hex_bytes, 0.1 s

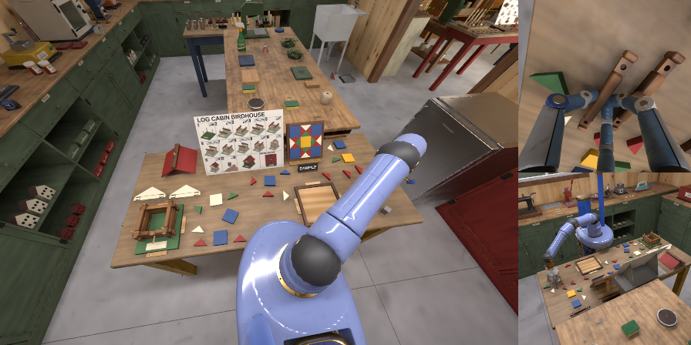R 604 752 465, 0 100 0, -99 0 -13, 9, tips 0 -18 145, 5 8 142, -6 8 141. Base. Head -8 55. Camera 769, 0 82 57, 100 0 0

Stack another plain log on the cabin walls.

7FA82479E800800800E048008117F37F28037F380E8027F2800800800800800
